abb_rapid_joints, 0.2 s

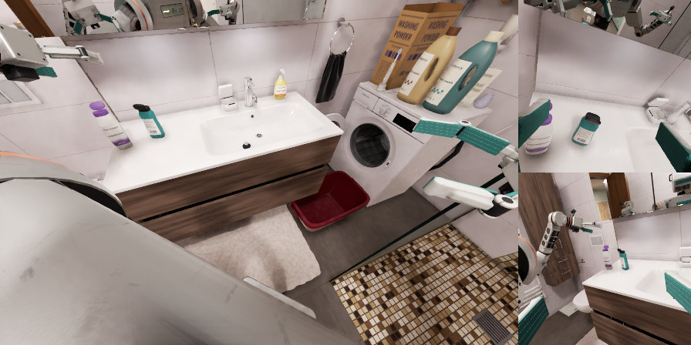R joints 29 36 -3 130 -90 80 -51, 413 -115 1185, 4 100 -7, 100 -4 -1, 144. L joints -30 60 81 125 -148 98 3, 407 717 1200, 81 38 -45, 50 -85 19, 134. Torso joints 280. Head 24 49. Camera 122 32 1364, 60 27 -75, 41 -91 0
T_ROB_R: MoveAbsJ [29.5,36.0,-3.4,129.5,-89.7,80.5,-50.6], vmax, fine, tool0;
T_ROB_R: g_MoveTo 143.9;
T_ROB_L: MoveAbsJ [-30.4,59.6,80.9,125.5,-148.2,98.5,3.0], vmax, fine, tool0;
T_ROB_L: g_MoveTo 134.0;
Set_torso [280.0];
Set_head [24.1,48.6];

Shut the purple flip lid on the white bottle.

T_ROB_L: MoveAbsJ [-35.7,60.0,79.4,121.7,-154.2,101.1,3.0], vmax, fine, tool0;
T_ROB_L: g_MoveTo 129.0;
